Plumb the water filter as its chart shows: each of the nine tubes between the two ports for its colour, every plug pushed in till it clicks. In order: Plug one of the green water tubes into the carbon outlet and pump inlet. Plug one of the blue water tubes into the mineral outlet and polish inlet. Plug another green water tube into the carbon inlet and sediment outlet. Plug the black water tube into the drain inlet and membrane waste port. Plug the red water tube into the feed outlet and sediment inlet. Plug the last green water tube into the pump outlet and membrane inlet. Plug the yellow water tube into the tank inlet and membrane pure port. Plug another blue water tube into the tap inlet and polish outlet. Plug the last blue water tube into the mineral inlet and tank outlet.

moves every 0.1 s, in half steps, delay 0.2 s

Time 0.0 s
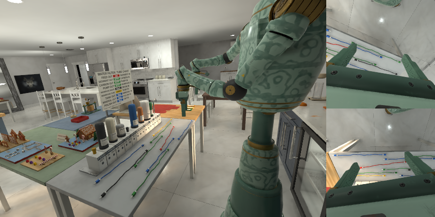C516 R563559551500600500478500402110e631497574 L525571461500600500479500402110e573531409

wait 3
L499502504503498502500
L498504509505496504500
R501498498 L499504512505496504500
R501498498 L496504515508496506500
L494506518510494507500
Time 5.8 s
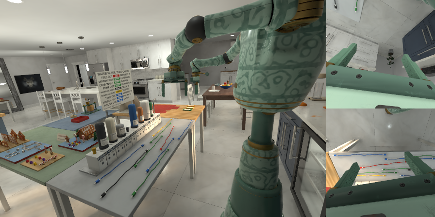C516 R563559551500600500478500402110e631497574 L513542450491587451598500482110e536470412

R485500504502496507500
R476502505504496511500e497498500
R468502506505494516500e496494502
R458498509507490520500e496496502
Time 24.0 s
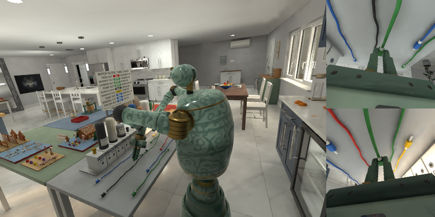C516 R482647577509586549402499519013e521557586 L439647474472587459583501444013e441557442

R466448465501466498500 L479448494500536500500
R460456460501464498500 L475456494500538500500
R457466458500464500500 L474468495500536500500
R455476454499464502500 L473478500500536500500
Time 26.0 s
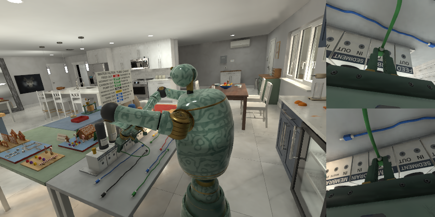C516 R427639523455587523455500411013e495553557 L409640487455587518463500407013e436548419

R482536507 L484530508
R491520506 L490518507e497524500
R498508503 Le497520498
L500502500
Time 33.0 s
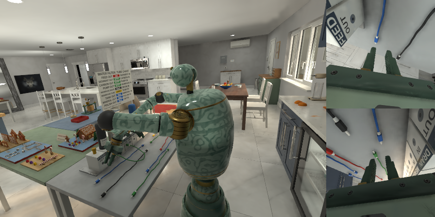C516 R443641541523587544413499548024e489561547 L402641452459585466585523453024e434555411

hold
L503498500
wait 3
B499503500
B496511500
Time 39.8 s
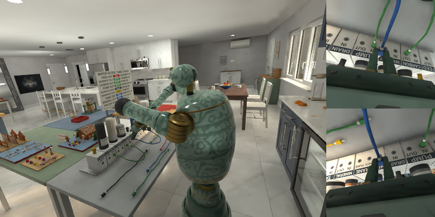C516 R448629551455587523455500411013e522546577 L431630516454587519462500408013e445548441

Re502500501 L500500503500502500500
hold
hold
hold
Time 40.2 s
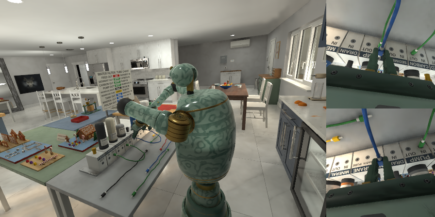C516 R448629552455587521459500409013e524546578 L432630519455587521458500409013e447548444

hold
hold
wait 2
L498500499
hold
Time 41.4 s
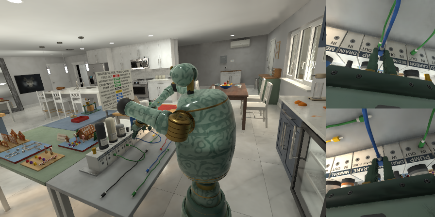C516 R448629552455587521459500409013e524546578 L431630519455587521458500409013e447548444

B500478500
B500471500
L503498502 B500465500
B500459500
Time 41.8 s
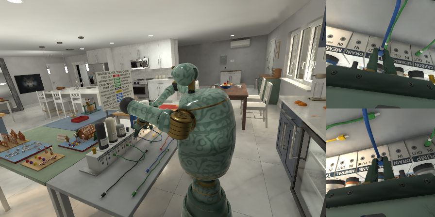C516 R451629558455587521458500409013e526546583 L434630526455587521458500409013e449548450

B500453501
B500449501
B499446500
B499445500
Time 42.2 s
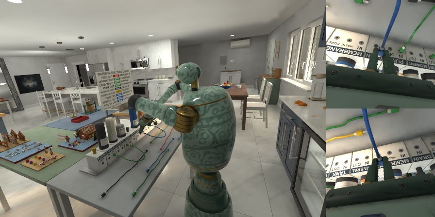C516 R459629575455587521459500409013e533546599 L442630542455587521459500409013e457548465

B500444500
B500444500
B500445500
B500448500
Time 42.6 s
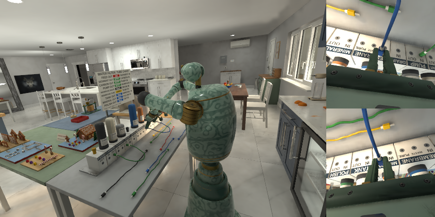C516 R469629597454587521459500409013e543546621 L453630564455587520459500409013e467548487

B500451500
B500456501
B500462501
B500467500
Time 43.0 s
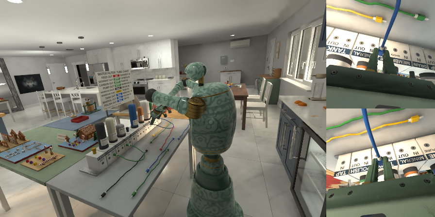C516 R478629617454587521459500409013e553546641 L462630585455587520459500409013e476548508

B500474500
B500482500
B500489500
hold
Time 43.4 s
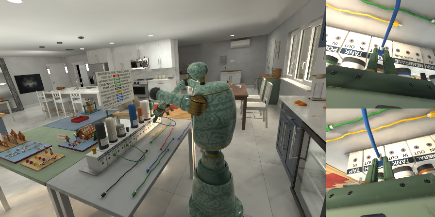C516 R484629629454587520459500409013e559546654 L467630597455587520459500409013e482548521

hold
hold
hold
hold
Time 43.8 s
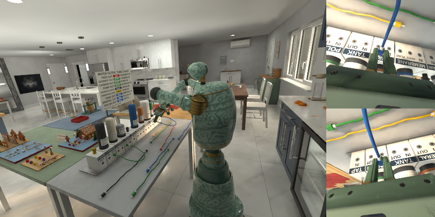C516 R484629631454587521459500409013e560546657 L468630598455587520459500409013e484548523

hold
hold
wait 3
R493514502 L493512502
R485532506 L487528508
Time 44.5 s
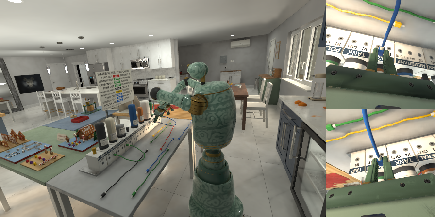C516 R484629631454587521459500409013e560546657 L468630598455587520459500409013e484548523

R476552512 L476548515
R471564516499500502500 L470558517
R468566516 L467558518
R469556514 L469550514
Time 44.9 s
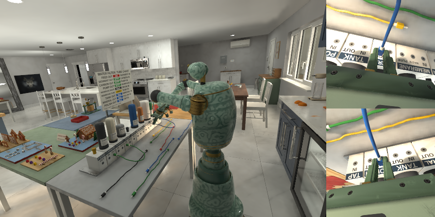C516 R480638633455587521459500409013e557551656 L464638600455587520459500409013e484554525

R477536510 L477536510
R485520506 L485520506
R492508504 L493508502
hold
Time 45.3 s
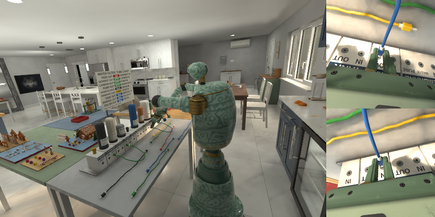C516 R474649635454587520459499409013e551559654 L458648603455587520459500409013e485564528

hold
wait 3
L502498501
hold
hold
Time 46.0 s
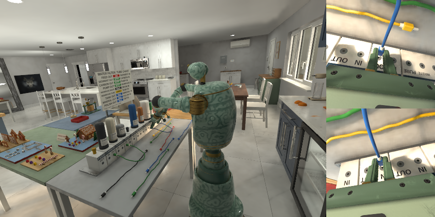C516 R474649636454587520459499409013e551561654 L457649603455587520459500409013e485565529

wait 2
R501498498
R500498500
R498496503 L496498499
R495496504500502500500 L492496501503500500500
R492496504 L489498504
R490498503 L489498504500500500500
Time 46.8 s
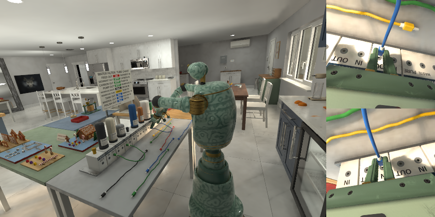C516 R473649636454587520459499409013e551561654 L457649603455587520459500409013e485565529

R490498503 L491498506
R489498504502500501500 L489498504
R488496506 L486496505
R487496508 L486496505
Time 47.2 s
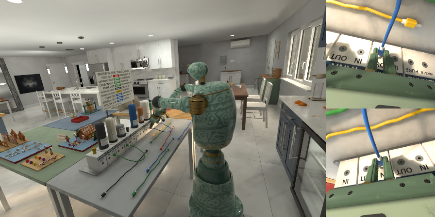C516 R472649637455587520458499409013e550561653 L455649604456587521459501409013e485566529

R487496508 L486498505
R487496508 L486498505
R483496510 L482498507
R480496510 L480498507
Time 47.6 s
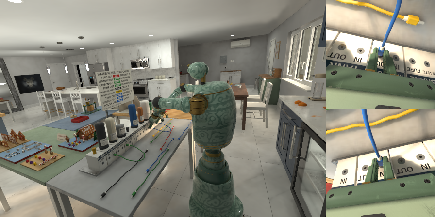C516 R470649638455587520458500409013e549561652 L453648605456587521459501409013e486568529

R480496510 L478498509
R477496510 L478498509
R474496511 L474498511
R496504502500500500500 L496502502502500501500
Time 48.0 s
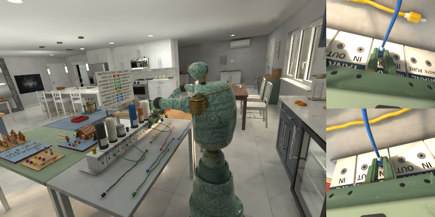C516 R469649638456587520458500409013e548562651 L452649606456588520459500409013e486569530

L496500502
hold
hold
hold
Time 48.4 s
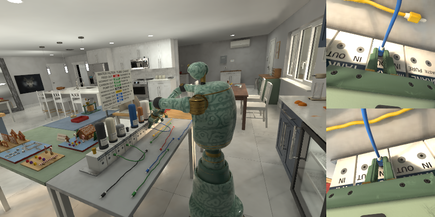C516 R469649638456588521458500409013e548561652 L452649606457588520459500409013e486568530

hold
R496502502500500500515 L494498501502500504514
R497502500500500500511 L494498501502500504511
L498498499
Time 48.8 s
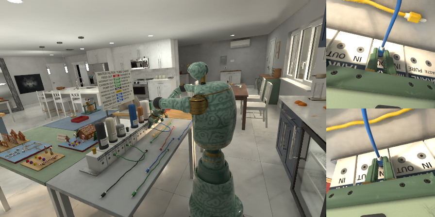C516 R469649638456588521458500409018e548561651 L452649606456588520459501409013e486568530

R504498498 L506496499
R508488499500504500500 L506486495500496500500
R512476501500508500500 L507476490500492500500
R520462507500514500500 L507462478502484501500
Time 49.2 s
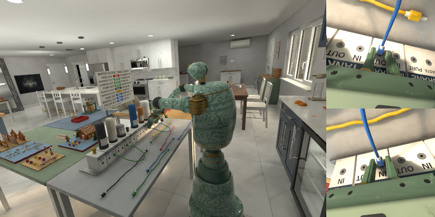C516 R469649638456588521457500410024e548562651 L452648606455587521459501409024e486568530

R530452513500522500500 L509452464500476500500
R538450519500530500500 L506450452500470500500
R541454526500536500500 L503456445500464500500
R538468529500538500500 L501470446500462500500
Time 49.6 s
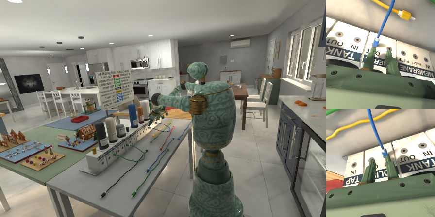C516 R474641640459587526446500416024e551556653 L453639600452587515472501404024e484560528

R534480528501538498500 L500484447500462500500
R534490525501538498500 L500494450498462499500
R533494522502538501500 L500498453498460499500
R533498520502538501500 L501500456500460500500
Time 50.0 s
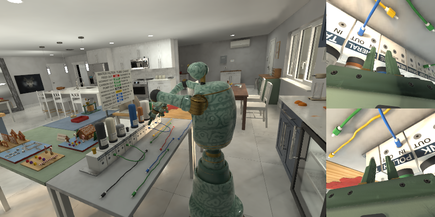C516 R481635646468587537425500434024e555551655 L454634588450586502499502400024e483552524

R531500516501538498500 L503502460500462500500
R529502514501538498500 L504504461500462500500
R529504512500538500500 L506508462500462500500
R528506509500538500500 L508510463500462500500
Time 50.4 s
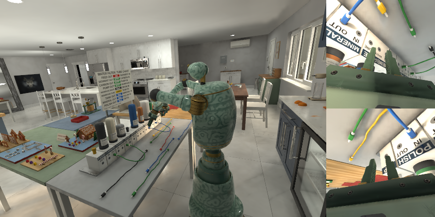C516 R488635650480587545409500458024e555550655 L454634579452587488528502404024e483551523

R527508508500538500500 L508510466500462500500
R526510505501538498500 L508510469500462500500
R526510502501538498500 L512510471500462500500
R524510501502538501500 L512510474500462500500
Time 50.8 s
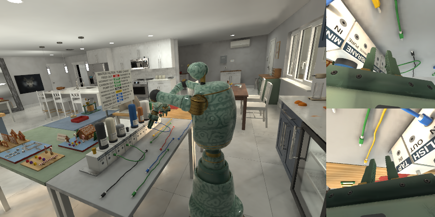C516 R494636653493587549401500486024e554551654 L456637571457587475554502416024e482552523

R526510499502538501500 L514512475500462500500
R525510496500538500500 L514514478500462500500
R521510496500536500500 L514512481500462500500
R519510494500532500500 L513510482500466500500
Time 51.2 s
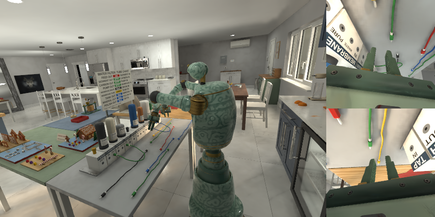C516 R499639653507587549401500515024e551553653 L459639565466587464576503435024e482555523

R516510495500528500500 L512508484500472500500
R512506497500522500500 L508506489500480500500
R507502498500514500500 L506504495500488500500
R504500498 L504502498500494500500
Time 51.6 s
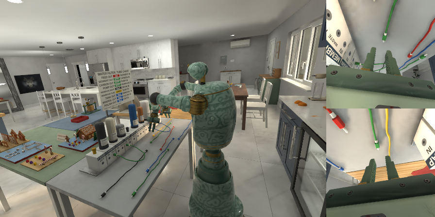C516 R502641652518587546407500538024e550555652 L462642562476587457589503455024e482558524

hold
hold
hold
R504512505 L498510493
R507528510 L495526486498500499500
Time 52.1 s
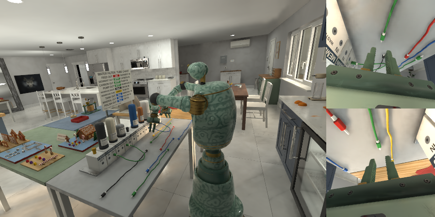C516 R503641652520587545409500542024e549556652 L462642562478587456591503459024e482559524

R511548516501502498500 L494546478
R513560520 L494560475498498499500
R514560518502502501500 L494560475
R511552516 L496552479500500497500
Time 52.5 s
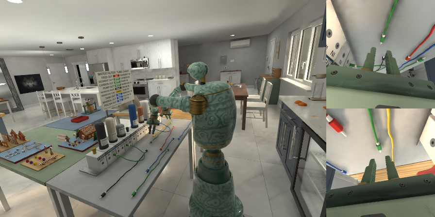C516 R504647654521587545409500542024e549560652 L461648559478587455591502459024e481562523

R507540510 L497540488
R505530504500500500500 L498530493
R502520501 L498520496
R502512501 L500514497
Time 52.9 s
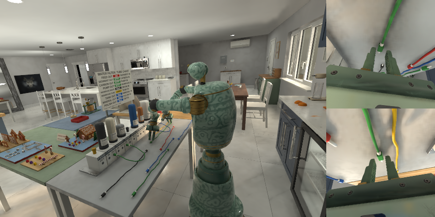C516 R506659658521586546410500543024e549567653 L460660555480587454592500460024e481571522

R500506500
hold
hold
R501498498500500500476 L501498498500500500476
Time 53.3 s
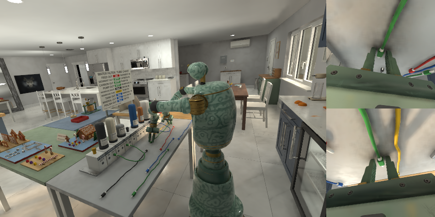C516 R507663658522586546410500543024e549570652 L460663554480587454591500460024e481573522

hold
hold
L500500500
hold
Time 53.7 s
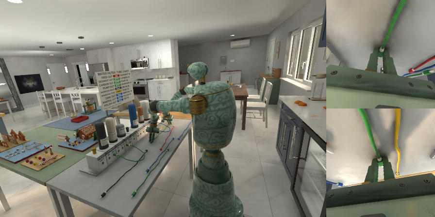C516 R506663658522586546410500543013e549570652 L460663554480587454591500459013e481573522

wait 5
R503498500
hold
hold
R500500500
R500498500 L501498498
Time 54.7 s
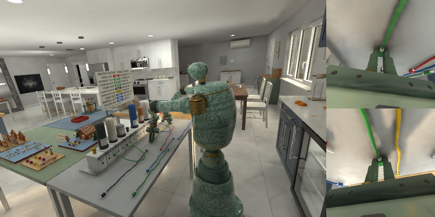C516 R507662658522586546410500543013e549570652 L460663554480587454591500459013e481573522

R502490497500496500500 L503490500500504500500
R506480495500490500500 L507480500500510500500
R512470491500484500500 L514470498500516500500e491472486
R514462488500478500500 L521464496500522500500e489464482
R518458483500472500500 L524458495500530500500e489456482
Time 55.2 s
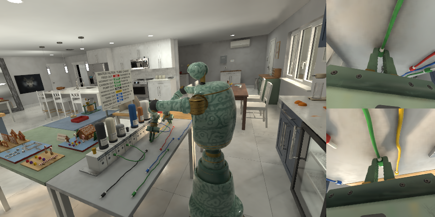C516 R507660657519586547408500538013e550568653 L461660554477587456589500455013e480571521

R520458480500466500500 L526456495500534500500e492452487
R517456478500464500500 L527454498499534502500
R511454476500464500500 L524452498500534500500
R502450471501466498500 L516450499498534499500
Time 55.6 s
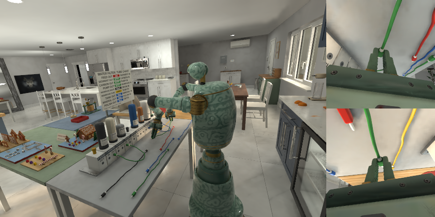C516 R511651653507586550401499516013e555560657 L465651553467587462576501435013e478562517

R494446465500466497500 L508448499498534499500
R481446458498466499500 L498448496500536500500
R471450448500466500500 L490450490500536500500
R459456437500464500500 L481456486500534500500
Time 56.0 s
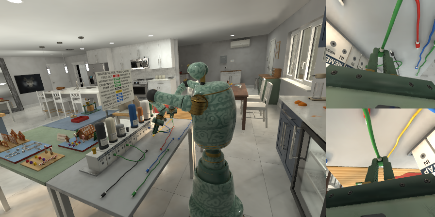C516 R511640647494586550401500489013e559550657 L468640553459587472557500418013e478550514

R450464430500464500500 L474466481500534500500
R443472423500464500500 L468474479500536500500
R438480419500464500500 L466482479500536500500
R435488419500464500500 L466490482500534500500
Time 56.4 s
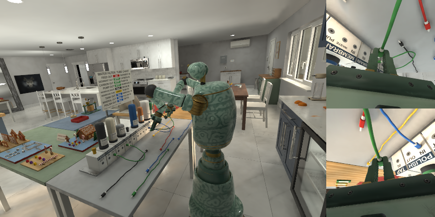C516 R502631633481586547407500463013e554544653 L463632550452587484532501405013e477541505

R432494417499464502500 L466494485500534500500
R431498416499466502500 L467496488499534502500
R429500415499466502500 L466498489500534500500
R429500415499466502500 L468498493500532500500
